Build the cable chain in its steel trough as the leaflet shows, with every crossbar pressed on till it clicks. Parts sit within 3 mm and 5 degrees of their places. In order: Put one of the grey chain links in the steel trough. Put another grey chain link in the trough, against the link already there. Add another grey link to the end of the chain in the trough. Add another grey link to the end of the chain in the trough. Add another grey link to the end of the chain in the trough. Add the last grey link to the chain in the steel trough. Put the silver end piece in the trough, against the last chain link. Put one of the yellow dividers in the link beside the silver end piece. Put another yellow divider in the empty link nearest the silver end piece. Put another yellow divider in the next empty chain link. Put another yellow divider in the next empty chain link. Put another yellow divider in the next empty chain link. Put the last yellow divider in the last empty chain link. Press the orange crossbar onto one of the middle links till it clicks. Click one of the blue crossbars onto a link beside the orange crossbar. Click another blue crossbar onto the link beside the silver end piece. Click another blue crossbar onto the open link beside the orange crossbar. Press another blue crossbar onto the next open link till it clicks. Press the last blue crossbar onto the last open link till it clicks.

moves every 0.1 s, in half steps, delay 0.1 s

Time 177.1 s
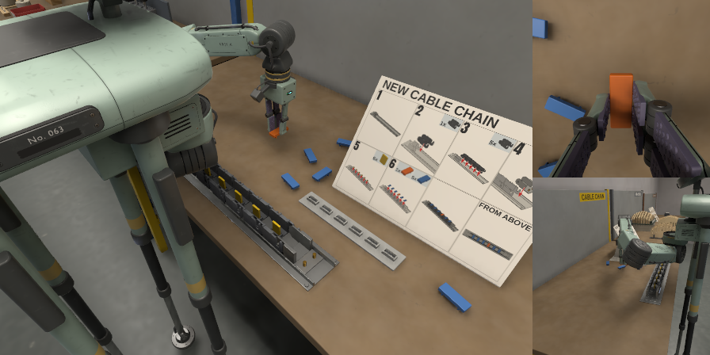C542 R504633457500600500433500575021e421590489

B497499500
B488496500
B476491500
B463487499
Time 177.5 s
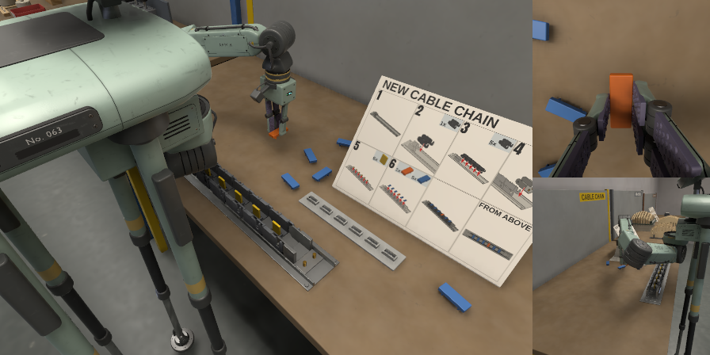C542 R502633455499600500433500575021e419590484

B453484499
B447482499
B442480499
B442480499
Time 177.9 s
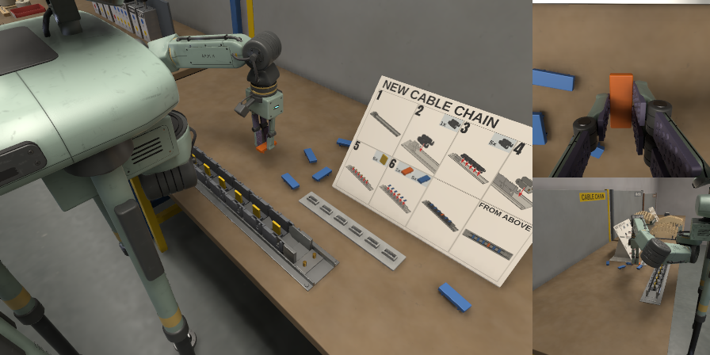C542 R491633435500600500434500575021e407590463

B445480499
B451483499
B459485499
B469489499
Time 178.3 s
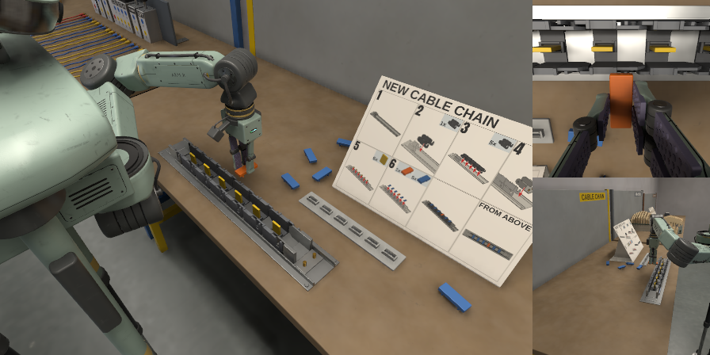C542 R480633412500600501434499575021e396590442

B481493499
hold
hold
hold
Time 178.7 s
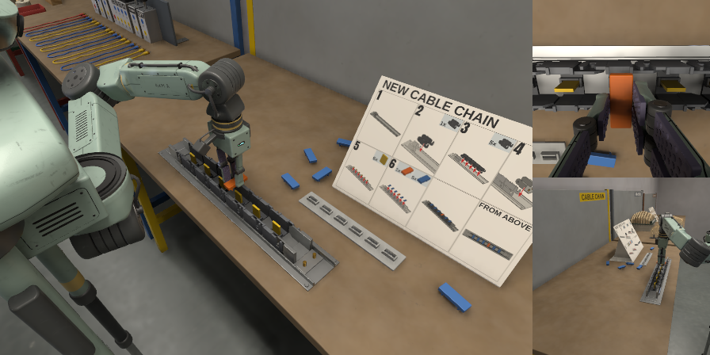C542 R476633405500600501434499575021e394590438

hold
hold
hold
R500502500
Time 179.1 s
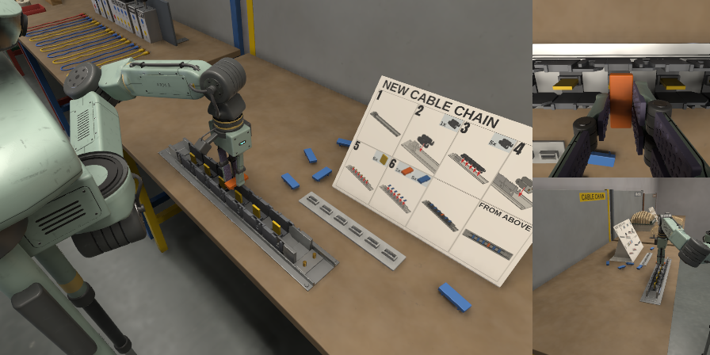C542 R477633406500600500434500575021e394590438

R499512496
R498522492
R499526494
R500524498
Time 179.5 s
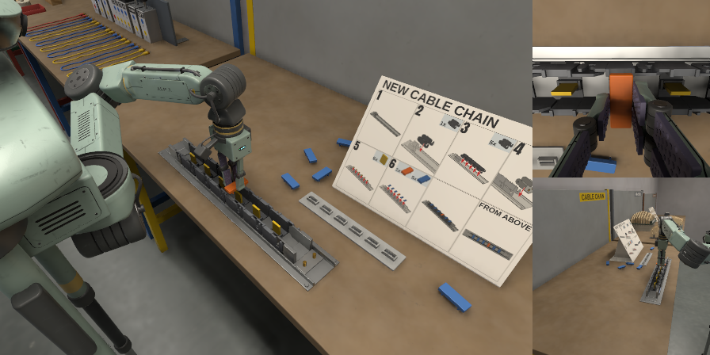C542 R476637405500600500434499575021e394592438

R500522498
R500518500
R500516500
R500518500
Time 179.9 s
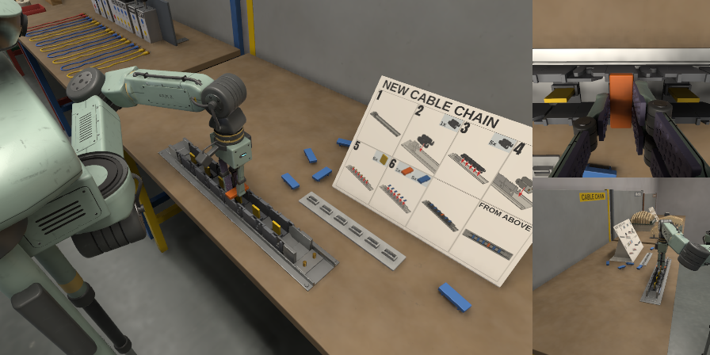C542 R476640405500600500434500575021e394594439

hold
hold
R500510498
R500502498
R500494498
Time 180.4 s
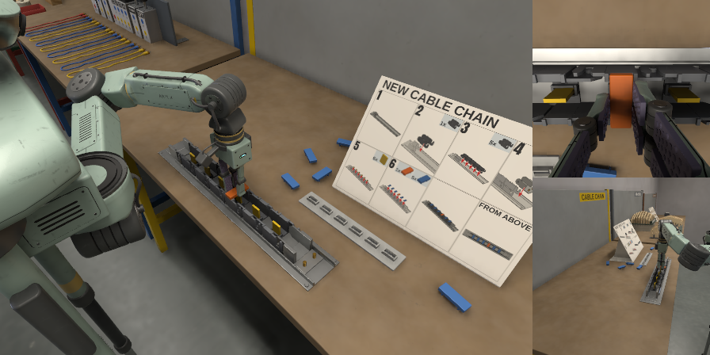C542 R476641405500600500434500575021e394594439

R500488498
R500488500
hold
hold
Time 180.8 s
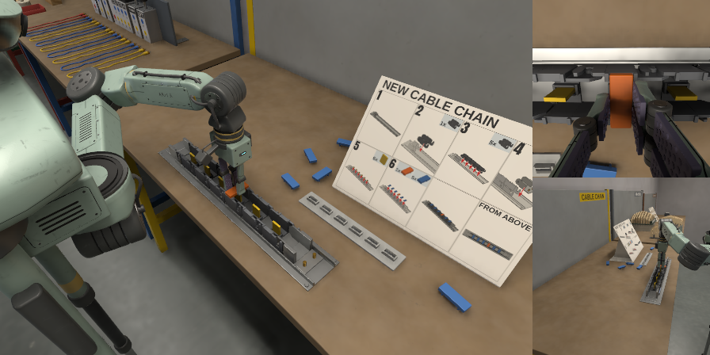C542 R476639405500600501434500575021e394593439

hold
R500506500
R500512502
hold
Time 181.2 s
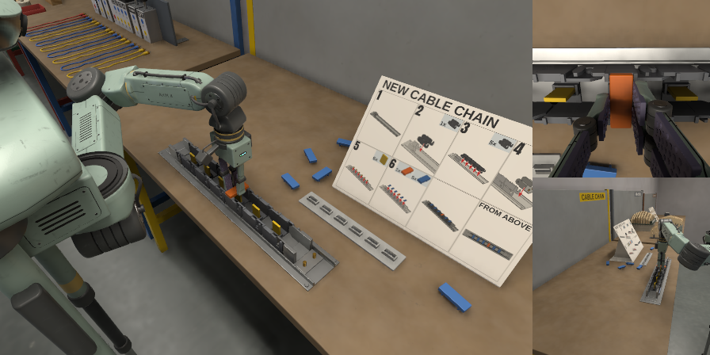C542 R476640405500600500434500575021e394594439

R500502500500500500511
hold
hold
hold
hold
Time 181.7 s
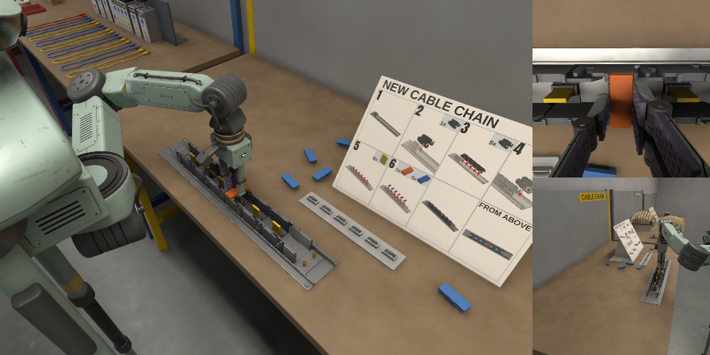C542 R476641405500600500434500575021e394594439

hold
hold
hold
R500498502500498500500
R505486503500494500500
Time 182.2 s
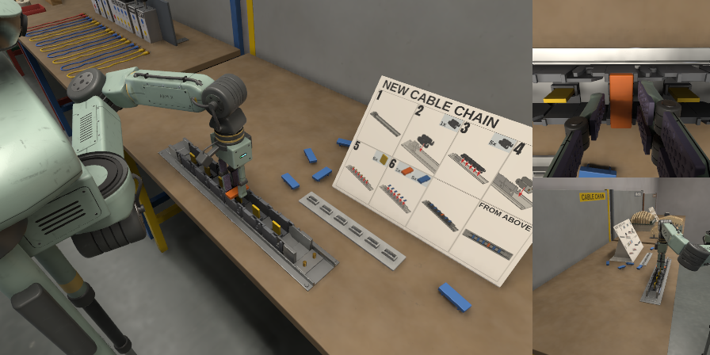C542 R476641405500600500434500575032e394594439

R512476507500486500500
R528476514500468500500e518464498
R542482521500450500514e528456497
R554490528500436500500e536454497
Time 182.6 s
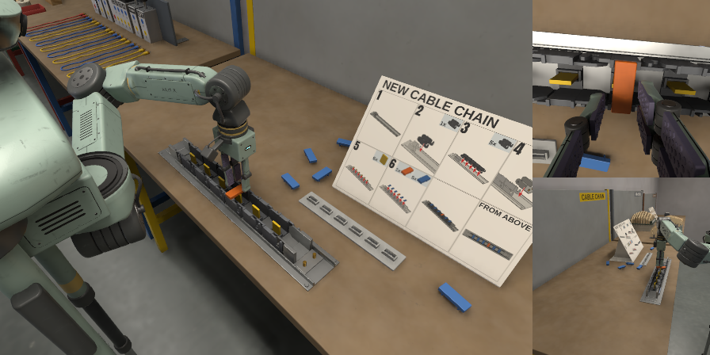C542 R481636407500600500421500561032e399587438

R561498530500430498500e543460498
R563500532500426498500
R563500532500426500500e554494510
R563500532502424500500e556502511
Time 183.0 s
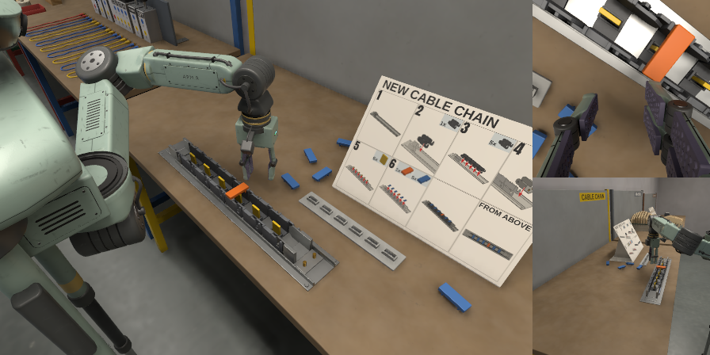C542 R494635414499600499401499512046e410581439

R561504530501428498500e550494504
R556508528501434498500e549512509
R547516524501446498500e542522510
R531528517500464500500
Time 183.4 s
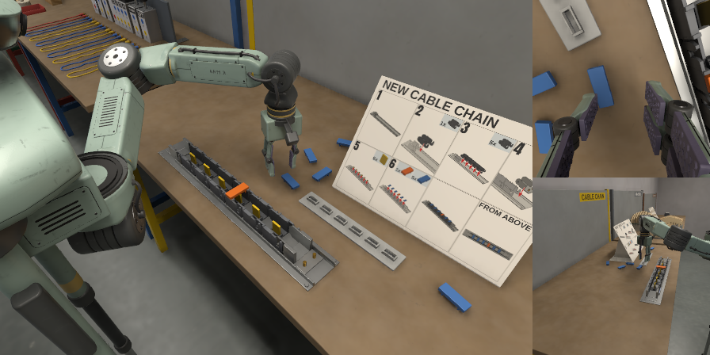C542 R507636420499600500408499461046e421583441

R514528509500482500500
R504516501
R502506500
hold
